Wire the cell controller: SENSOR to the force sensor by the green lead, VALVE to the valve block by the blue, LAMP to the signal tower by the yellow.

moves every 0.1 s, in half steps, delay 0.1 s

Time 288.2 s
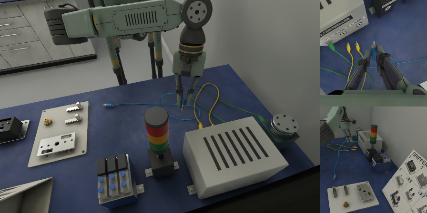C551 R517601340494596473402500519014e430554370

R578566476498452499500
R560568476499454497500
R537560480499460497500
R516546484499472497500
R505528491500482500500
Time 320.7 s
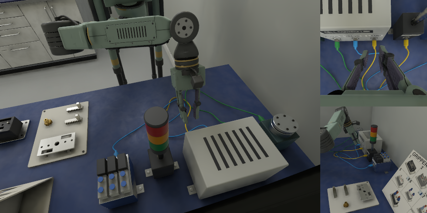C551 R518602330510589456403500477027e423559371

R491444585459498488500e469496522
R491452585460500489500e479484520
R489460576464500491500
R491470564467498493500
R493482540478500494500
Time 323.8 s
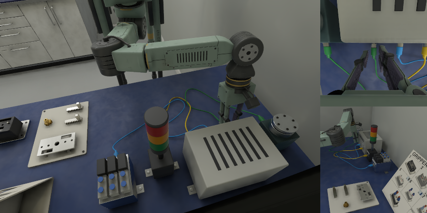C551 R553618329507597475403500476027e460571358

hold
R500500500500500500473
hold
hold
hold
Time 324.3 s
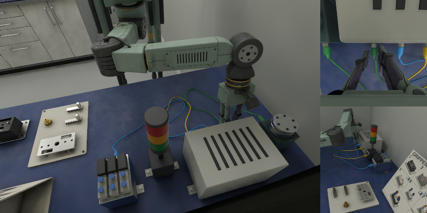C551 R553619329507597475403500476020e460571358

hold
hold
hold
hold
hold
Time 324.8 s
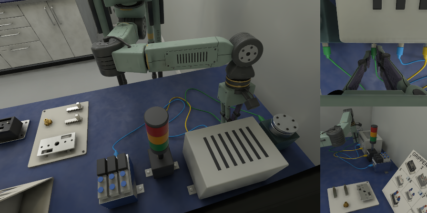C551 R553619329507597475403500475014e460571358

hold
R499500497
R501500494
R502500488
R504500484
R504500484
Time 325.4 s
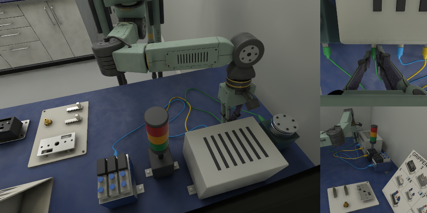C551 R553619329506597476403500475013e460571358

R502500488
hold
hold
R500502496
R498502503
R497502505
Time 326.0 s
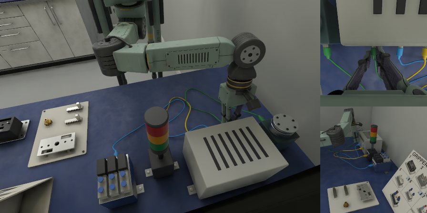C551 R553618329506597476403500475013e461571358

hold
hold
hold
hold
hold
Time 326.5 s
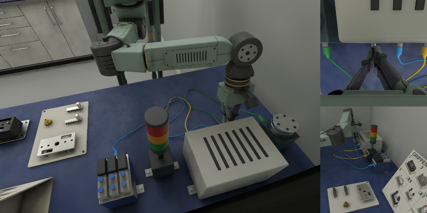C551 R552618329507597475403500476000e460570358

hold
R500502500500500500521
hold
hold
hold
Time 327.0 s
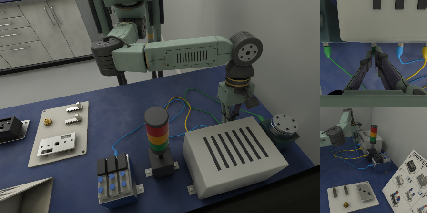C551 R552618329507597475403501476011e460570358

hold
hold
hold
hold
R500504500494500499500
R500510500488500498500
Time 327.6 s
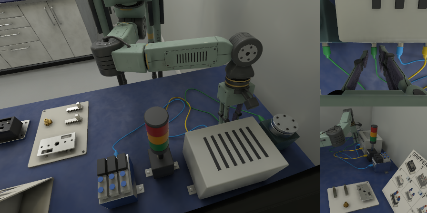C551 R552619329507597475403500476027e460571358

R498514499484498496500
R498512499486500497500
R497506501492500498500
hold
R500500500
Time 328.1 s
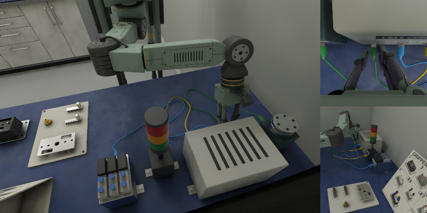C551 R552621329509593465403500475027e457571358

R500500500500500500473
hold
hold
hold
hold
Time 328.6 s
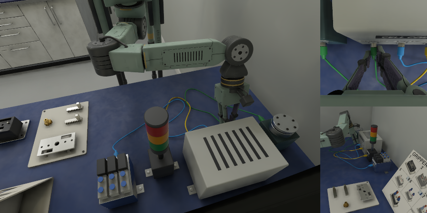C551 R552621329509593465403500475014e457571358

hold
hold
hold
hold
hold
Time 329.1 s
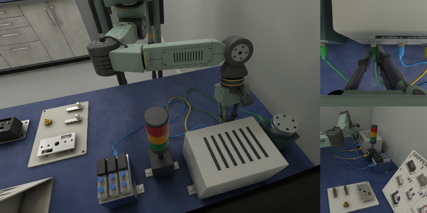C551 R552621329509593465403500475013e457571358

R502496501511500501500
R502494501520500505500
R503494499518500505500
R502498497
R502500492
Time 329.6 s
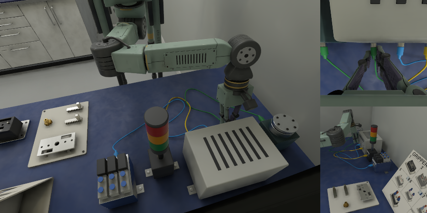C551 R552620329506597475403500476013e459571358

R504500489
hold
hold
R503500490
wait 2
R501502498
R500502504
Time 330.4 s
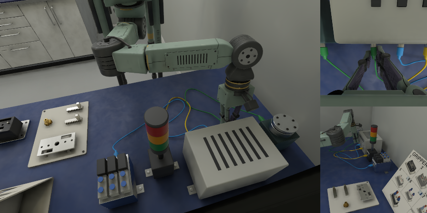C551 R552620329506597476403500476013e460571358

R499500506
hold
R500500504
hold
R500500504502498501514
hold
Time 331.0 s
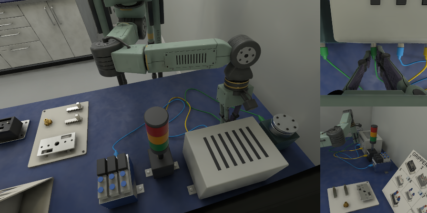C551 R552620329507596474403500476013e459571358

R500500504500500500500
hold
hold
hold
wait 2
R500484504495500497500
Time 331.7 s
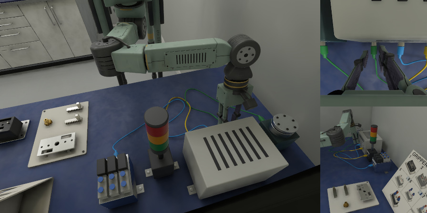C551 R552620330507596474403500475027e459571358

R497468510490500497500
R491452516486500497500
R484442523484500496500
R470430536476500493500
R452422548470500492500
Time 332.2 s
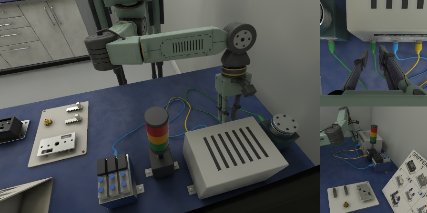C551 R551612333509593466403500475027e455565360

R437424558464500491500
R430434562460500489500e420458535
R428446565459502491500e426464536
R432454567461502492500e441484526
R444462565464502491500e463502513
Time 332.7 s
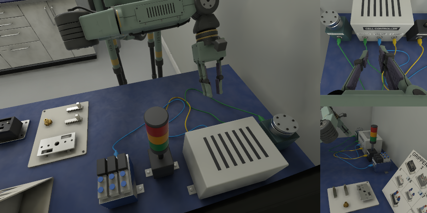C551 R535594347517577438403501475028e437554368

R460472553470500492500e480502507
R475480539478500494500
R488486525486502497500
R496494511494502499500
hold
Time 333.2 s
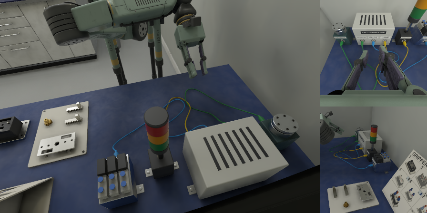C551 R526587360521558421403501475028e431552371

hold
hold
hold
hold
hold
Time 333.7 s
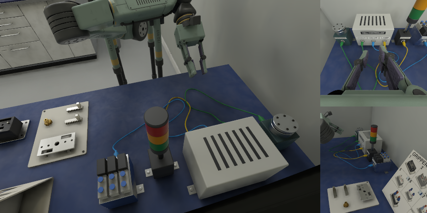C551 R526587360520558421403501475028e431552371

hold
hold
hold
hold
hold
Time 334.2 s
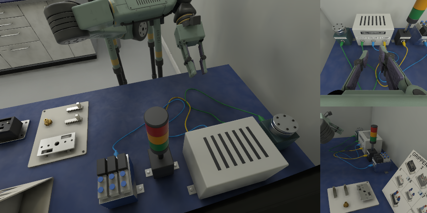C551 R526587360520558421403501476028e431552371

done
